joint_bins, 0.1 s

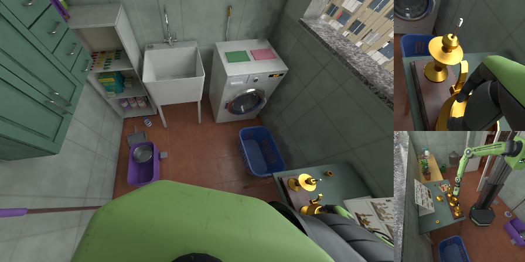R joints -58 68 75 7 93, 170 -579 225, -8 15 -99, 90 -42 -14, 15, tips 15 26 124, 15 68 125, 6 44 75, -10 40 66. Torso joints 926. Base. Camera 114 11 963, 47 9 -88, 18 -98 0

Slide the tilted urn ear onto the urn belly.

136 123 117 133 130 39 128 128 128 128 128 128 128 128 128 128 128 128 128 128 128 128
